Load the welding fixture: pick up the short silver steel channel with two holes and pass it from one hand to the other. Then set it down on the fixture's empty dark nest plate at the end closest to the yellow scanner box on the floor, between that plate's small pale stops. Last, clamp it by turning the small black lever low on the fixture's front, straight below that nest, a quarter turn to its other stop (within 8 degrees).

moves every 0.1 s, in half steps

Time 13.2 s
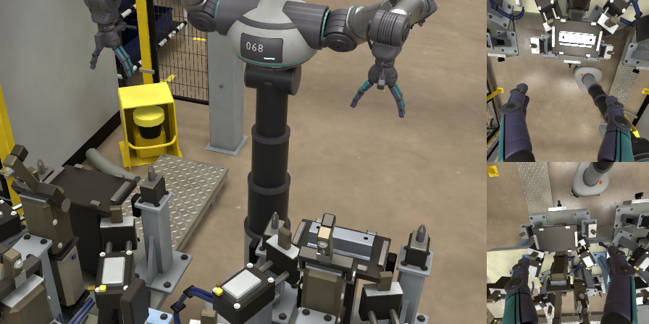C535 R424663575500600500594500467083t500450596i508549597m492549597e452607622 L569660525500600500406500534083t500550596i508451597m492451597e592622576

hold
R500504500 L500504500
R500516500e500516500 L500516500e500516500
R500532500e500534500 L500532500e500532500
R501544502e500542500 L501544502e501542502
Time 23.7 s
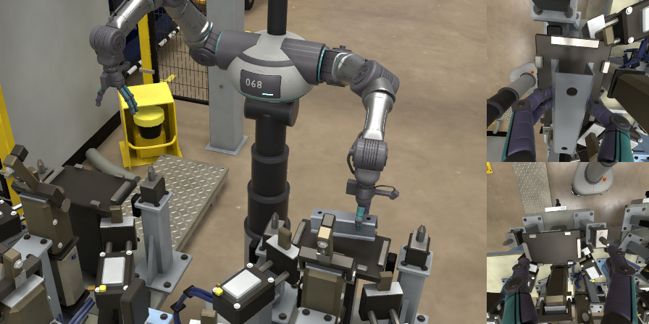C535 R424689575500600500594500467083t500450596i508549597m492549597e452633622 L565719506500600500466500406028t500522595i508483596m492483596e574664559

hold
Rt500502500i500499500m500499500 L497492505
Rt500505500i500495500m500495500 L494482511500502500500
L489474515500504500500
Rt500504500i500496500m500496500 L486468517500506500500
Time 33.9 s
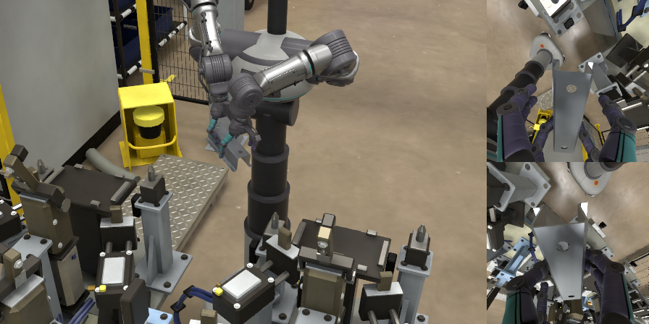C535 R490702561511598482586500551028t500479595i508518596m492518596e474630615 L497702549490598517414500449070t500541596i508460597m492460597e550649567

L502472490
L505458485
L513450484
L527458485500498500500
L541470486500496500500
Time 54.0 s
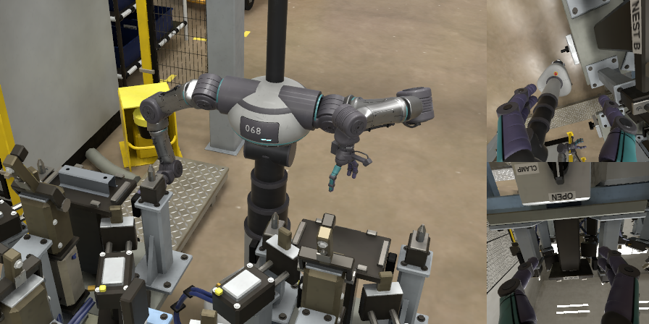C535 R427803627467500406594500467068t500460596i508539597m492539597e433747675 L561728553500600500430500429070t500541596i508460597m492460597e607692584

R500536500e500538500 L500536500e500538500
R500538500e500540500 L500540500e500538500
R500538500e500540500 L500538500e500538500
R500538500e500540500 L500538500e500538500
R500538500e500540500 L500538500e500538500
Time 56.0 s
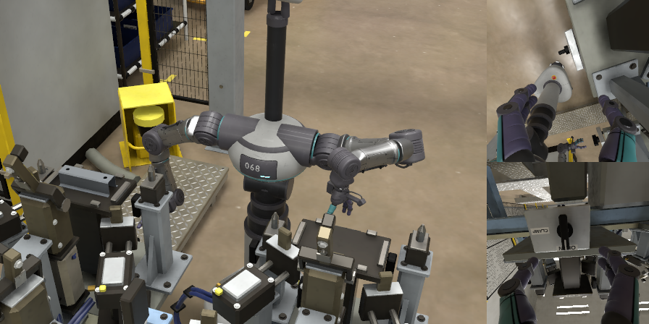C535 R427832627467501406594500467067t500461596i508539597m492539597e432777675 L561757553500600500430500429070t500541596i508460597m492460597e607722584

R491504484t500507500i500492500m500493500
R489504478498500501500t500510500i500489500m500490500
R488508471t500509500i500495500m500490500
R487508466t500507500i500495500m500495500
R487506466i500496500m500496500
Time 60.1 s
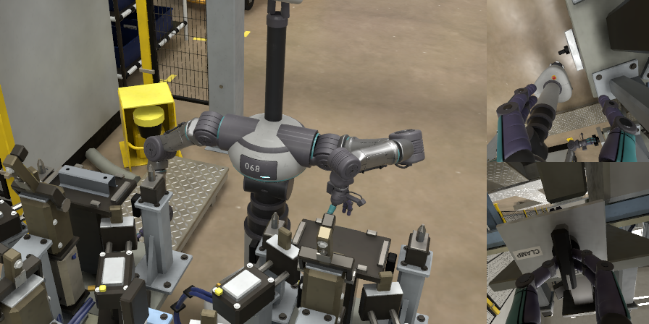C535 R419833608467499405593484468008t500488595i508508596m492508597e433783671 L561757553500600500430500429070t500541596i508460597m492460597e607722584

R500500503488500465500
R500498503487500464500
R501498502487500464500
R501498502487500464500e502502506
R501498502487500464500
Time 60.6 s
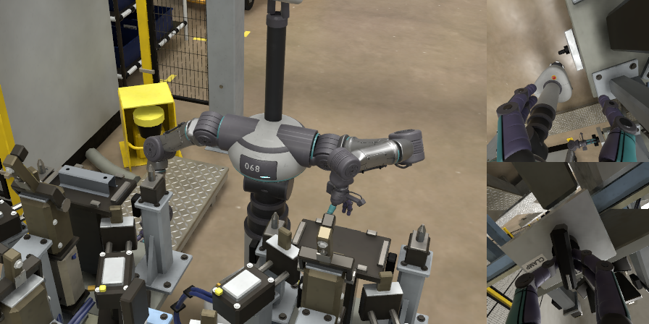C535 R419833608467499405583451472008t500488595i508507596m492508597e433783671 L561757553500600500430500429070t500541596i508460597m492460597e607723584

R501498502488500465500
R501498502488500465500
R501498502487500464500 L501500502
R501498502487500464500
R501498502487500464500
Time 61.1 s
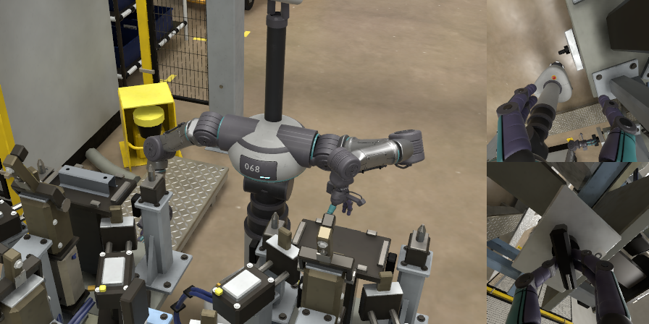C535 R418833608467499406562425479008t500488595i508507596m492508597e433783671 L561757553500600500430500429070t500541596i508460597m492460597e607723584

R501498502487500464500
R501498502487500464500
R501498502487500464500
R501498502488500465500
R501498502488500468500
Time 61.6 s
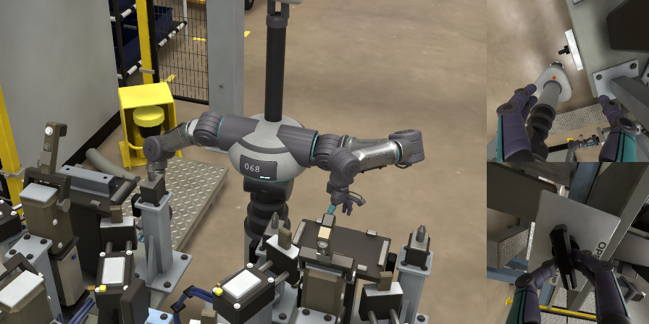C535 R418833608467499406534407489008t500488595i508507596m492508597e433783671 L561757553500600500430500429070t500541596i508460597m492460597e607723584

R501498502490500469500
R501498502489500472500
R501498502491500474500e507502508
R501498502492500475500
R501498502493500480500
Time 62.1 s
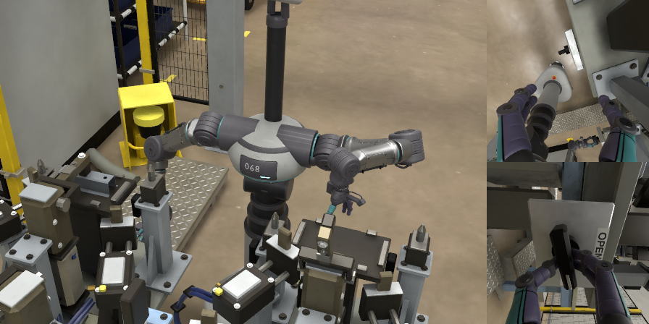C535 R418834608467499406510401497008t500488595i508507596m492508597e433783672 L561757553500600500430500429070t500541596i508460597m492460597e607723584

R501498502494500484500
R501496502494500487500
R503496500495500488500
R503496500495500488500
R503498500495498488500
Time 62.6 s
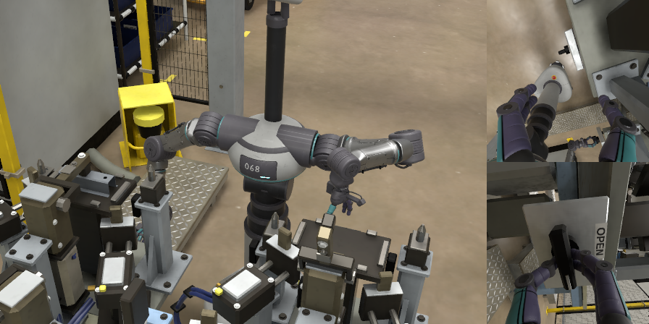C535 R418833608466499406498400502008t500487595i508506596m492508597e433783671 L561757553500600500430500429070t500541596i508460597m492460597e607723584

R503498500497498490500
R504496502498500491500
R504496502498500494500
hold
hold
R500498500500500500500
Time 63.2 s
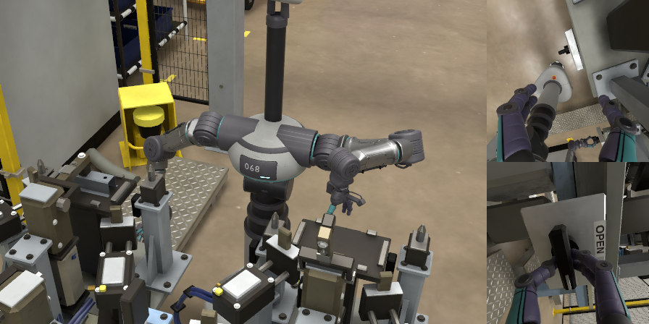C535 R418833608467499406493400503008t500487595i508506596m492508597e433783671 L561757553500600500430500429070t500541596i508460597m492460597e607723584

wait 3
Rt500531477i500477484m500473481
Rt500515493i500489495m500487494
Rt500499500i500500501m500500501
Ri500501500m500501500
hold
Rt500501499i500501499m500501499
Rt500499500i500502500m500502500
Rt500495500i500508500m500508500
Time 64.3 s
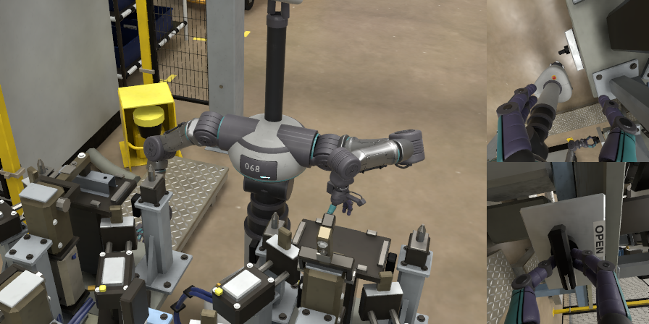C535 R418833608467499406493400503014t500484595i508509596m492510597e433783671 L561757553500600500430500429070t500541596i508460597m492460597e607723584

Rt500489500i500513501m500512500
Rt500486500i500515501m500514500
Rt500487500i500515500m500514499
Rt500488501i500514500m500513500
Rt500491501i500511500m500511500
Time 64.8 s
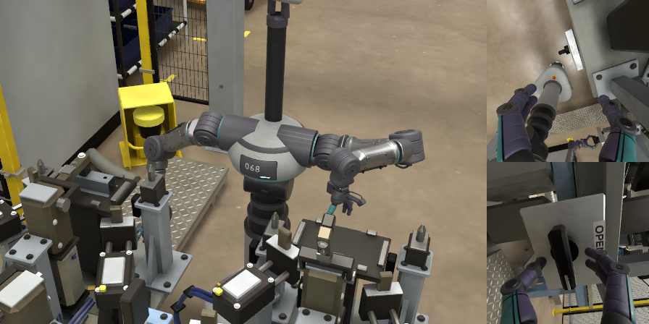C535 R418833608467499406493400503047t500468596i508526597m492527597e433783671 L561757553500600500430500429070t500541596i508460597m492460597e607723584

Rt500495500
Rt500499500
Rt500502500
Rt500502500
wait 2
R506500510t500499500i500502500m500501500
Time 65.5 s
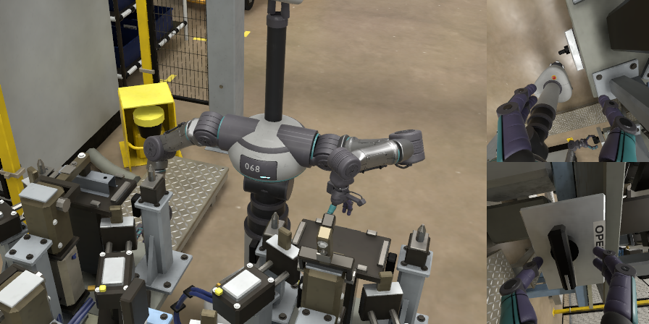C535 R418833608467499406493400503056t500466596i508533597m492534597e433783671 L561757553500600500430500429070t500541596i508460597m492460597e607723584

R511498522499500498500t500495500i500505500m500505500
R514498535t500492500i500509500m500508500
R518500545t500489500i500511500m500511500
R521500555t500488500i500512500m500512500
R521498561
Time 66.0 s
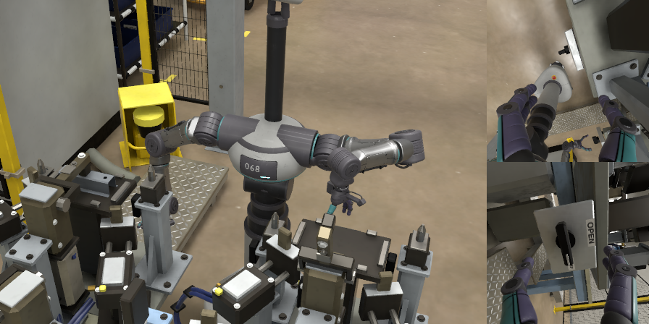C535 R423833620467499406492400504083t500452597i508547597m492547597e434780675 L561757553500600500430500429070t500541596i508460597m492460597e607723584

R520498560
R519500552
R515500539
R509498526
R503498513
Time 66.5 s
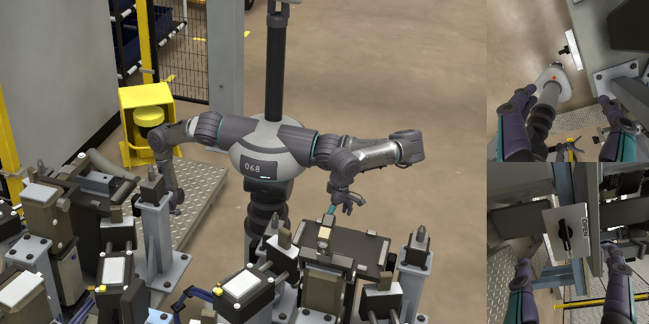C535 R427833631467499406492400504083t500450596i508549597m492549597e435778679 L561757553500600500430500429070t500541596i508460597m492460597e607723584

R501500504
hold
hold
hold
hold
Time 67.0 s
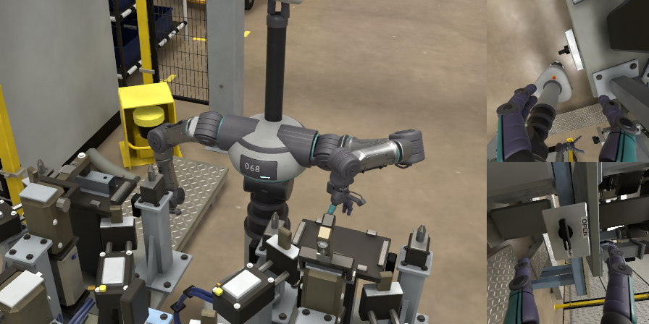C535 R427833632467499406492400504083t500450596i508549597m492549597e436779680 L561757553500600500430500429070t500541596i508460597m492460597e607723584

hold
hold
hold
hold
hold
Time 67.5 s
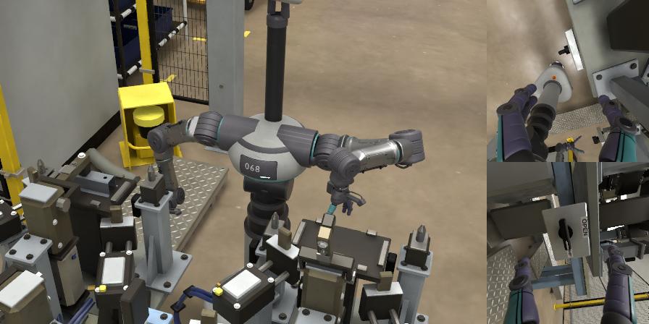C535 R427833632467499406492400504083t500450596i508549597m492549597e436779680 L561757553500600500430500429070t500541596i508460597m492460597e607723584

done
